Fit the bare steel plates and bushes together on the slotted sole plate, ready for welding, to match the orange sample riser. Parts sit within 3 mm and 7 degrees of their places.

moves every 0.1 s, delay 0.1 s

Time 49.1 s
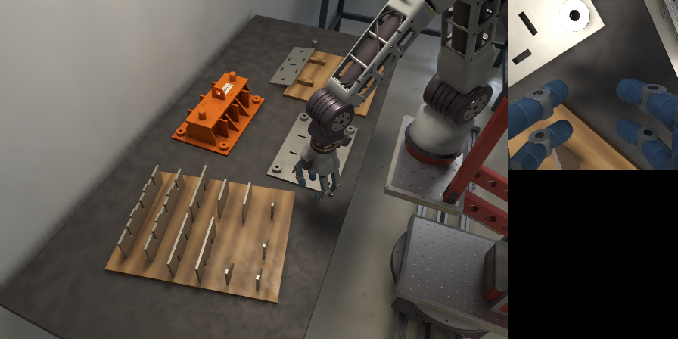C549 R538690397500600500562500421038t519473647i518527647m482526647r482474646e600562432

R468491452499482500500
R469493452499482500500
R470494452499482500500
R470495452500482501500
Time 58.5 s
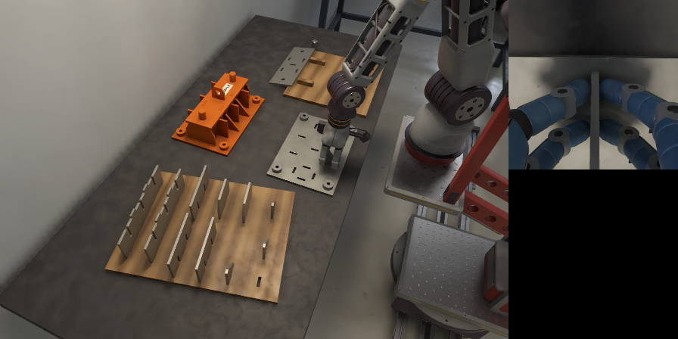C549 R557705436500600500463500407005t519491646i518512647m482510646r482490646e602560445

R500478499t500490500i500507500m500508500r500491500
R499465499t500492500i500506500r500492500
R499459499t500496500i500503500m500504500r500496501
R497461497500502499500r500500501
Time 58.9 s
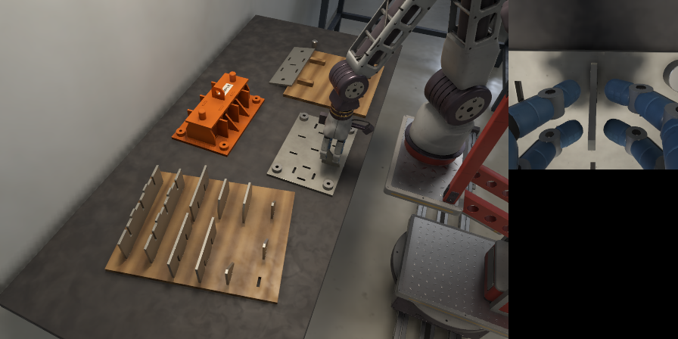C549 R557695435499600500463500407019t519482646i518517647m482517646r482482646e610557447

R493471492500505499500i500499500
R487482481500510499500
R482488472500515500500
R478493465500518500500
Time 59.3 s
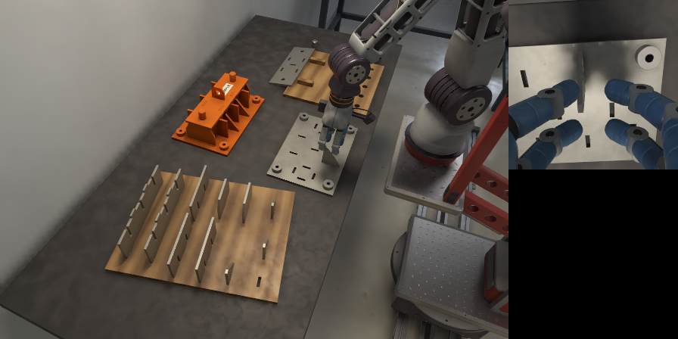C549 R553684430500600500454500411019t519482646i518517647m482517646r482483647e619555448

R477495463500520500500
R476497462500520500500
R476498463500520500500
R475499464499520500500
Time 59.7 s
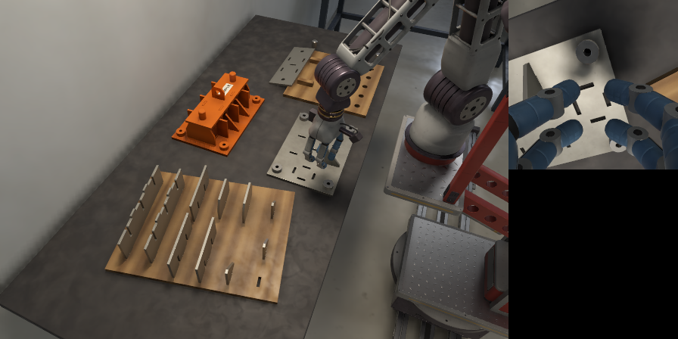C549 R544682416500600501432501427018t519483646i518517647m482517646r482483647e611557442

R475500463499520501500
R475501463499520501500
R476500464500520500500
R474499465499520500500
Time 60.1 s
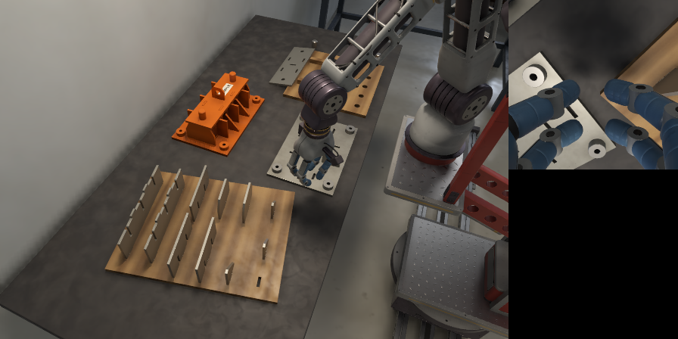C549 R534682401500600500414500448018t519483646i518517647m482517646r482483647e602561435

R475498464499520500500
R475498463499520501500
R476499463500520500500
R476499463500520500500
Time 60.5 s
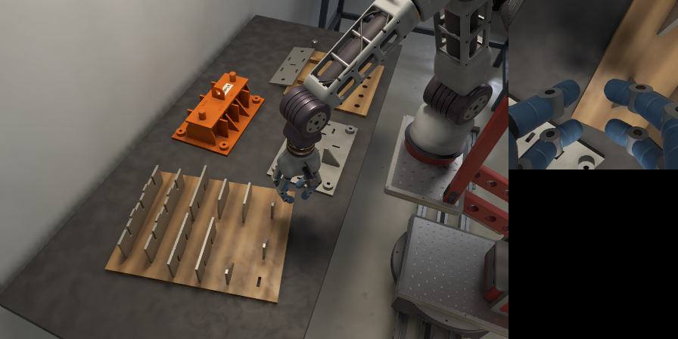C549 R524681386500600500403500474018t519483646i518517647m482517646r482483647e593566427

R476501463500520500500
R476503463499520501500
R476506465499520501500
R478508468500518501500
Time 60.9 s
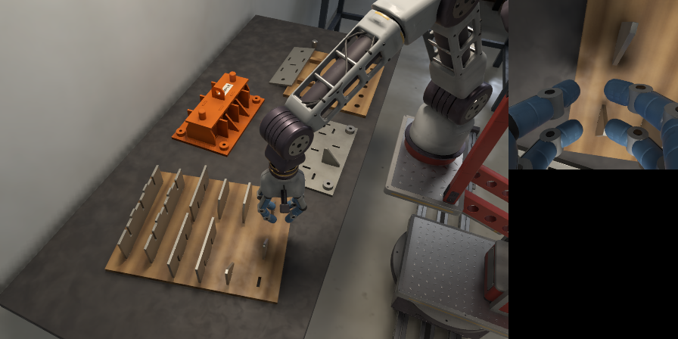C549 R515682372500600500400500502018t519483646i518517647m482517646r482483647e585574418

R481510473500515500500
R489514483500509500500
R494516493
R499511498499501501500
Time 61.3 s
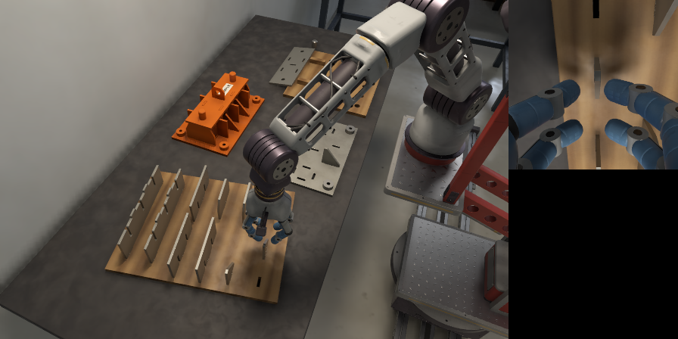C549 R508687363500600501402500520018t519483646i518517647m482517646r482483647e578582411

hold
R500500500
hold
hold
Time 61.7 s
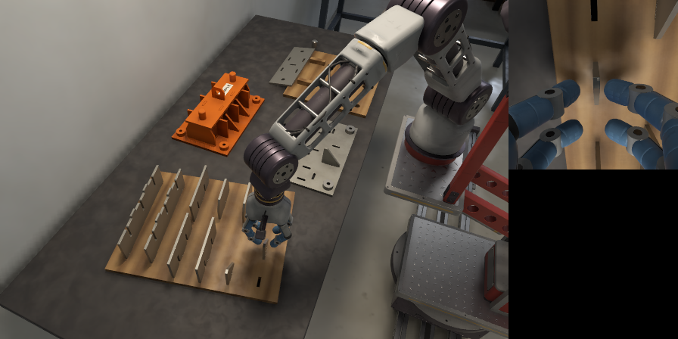C549 R508689362500600500402500520018t519483646i518517647m482517646r482483647e577583411

R498512500
R497524500
R497533501
R499530501
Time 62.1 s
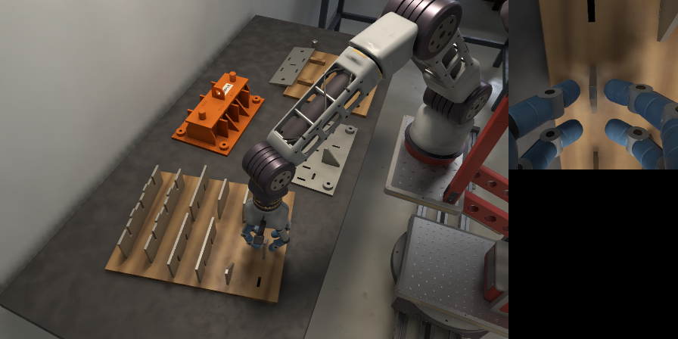C549 R507695362500600500402500520018t519483646i518517647m482517646r482483647e576585410

R500524500
R501516499
hold
R500503500
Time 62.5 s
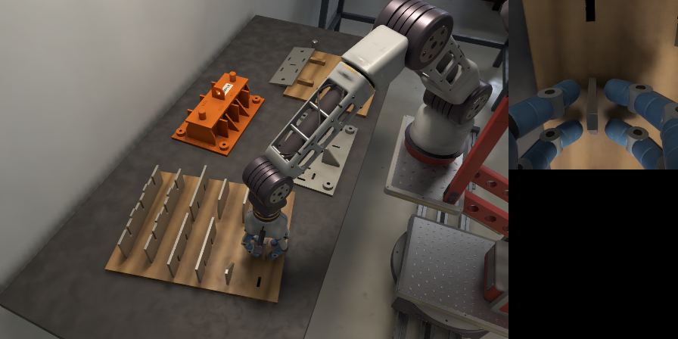C549 R507704362500600500402500520018t519483646i518517647m482517646r482483647e572589407

hold
hold
Rt500503500i500497500m500497500r500504500
R500501500t500505500i500495500m500496500r500505500
Ri500495500r500505500
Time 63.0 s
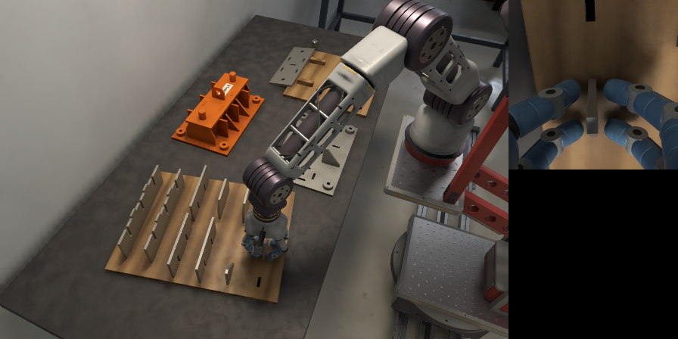C549 R507704362500600500402500520016t519484646i518515647m482516646r482484647e572589407

Rt500505500i500495500m500496500r500505500
Rt500505500i500495500m500496500r500505500
Rt500505500i500495500m500496500r500505500
Rt500502500i500495500m500496500r500506500
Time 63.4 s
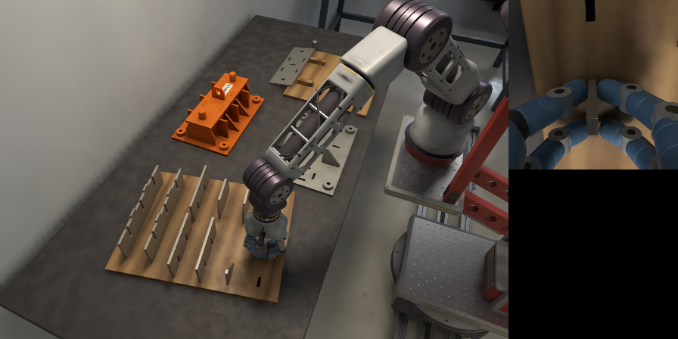C549 R507704362500600500402500520004t519490647i518510647m482512646r482490647e572589407

Rt500499500i500500499m500496501r500501500
Rt500506497i500491496m500493497r500508496
Rt500515493i500479489m500481490r500520489
Rt500523487i500469481m500471481r500531480
Rt500523487i500467480m500469481r500533479
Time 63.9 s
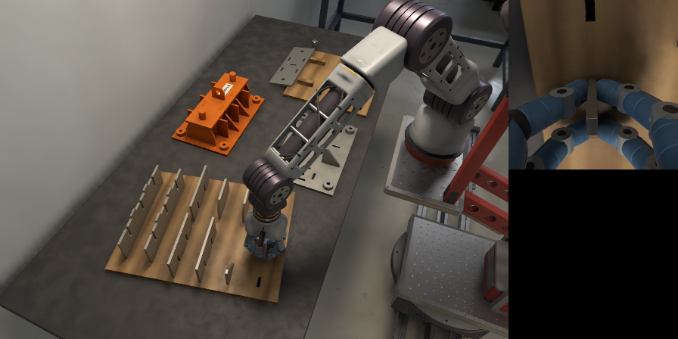C549 R507704362500600500402500520001t519492646i518508646m482509646r482492646e572589407

R500498500m500470481
R499495500i500468480r500532480
R500488500
R500481501500499500500
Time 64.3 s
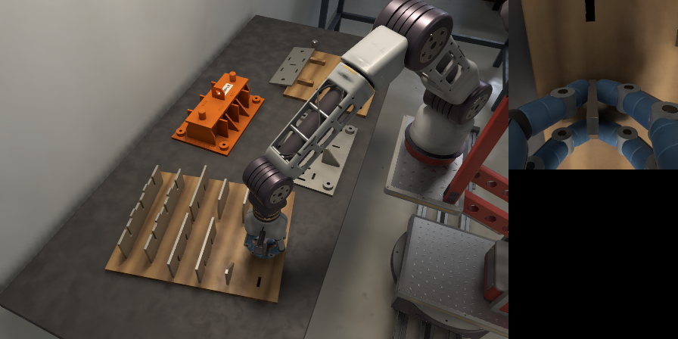C549 R507703362500600500402500520000t519492646i518508646m482508646r482493646e572589407

R501469503
R502462509500497500500
R505460520500493500500
R509466531501488500500
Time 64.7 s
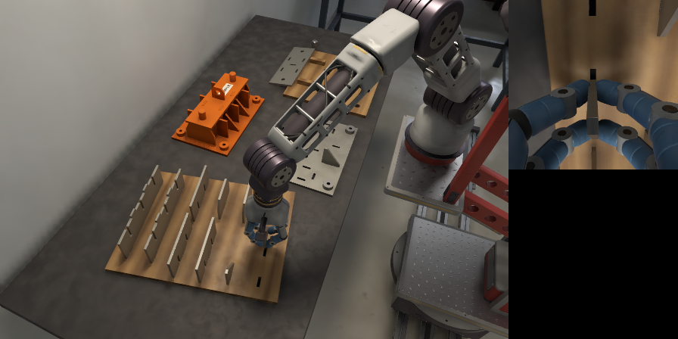C549 R508691365499600499401500517000t519492646i518508646m482508646r482493646e576584411

R513477542501484499500
R515487549500481499500
R515497554500480499500
R516501554500480500500
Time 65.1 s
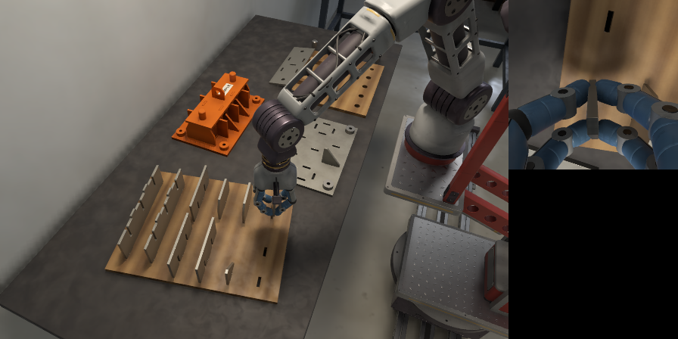C549 R513683382500600499400500494000t519492646i518508646m482508646r482493646e583574421

R516505554501480500500
R517506552501480500500
R516507552500480500500
R515506552500480500500
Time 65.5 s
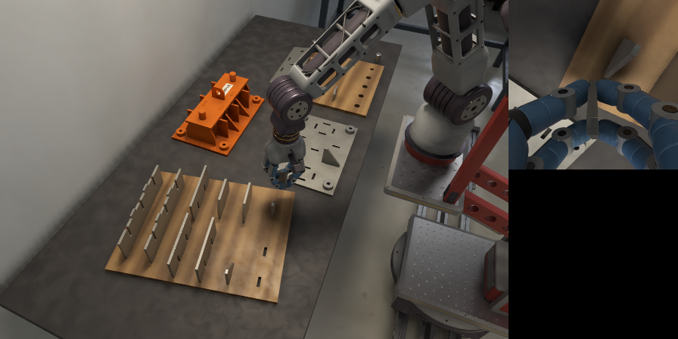C549 R519685403500600500406500467000t519492646i518508646m482508646r482493646e589567432

R515506553501480500500
R516506553501479500500
R517506553501480500500
R517506553500480500500
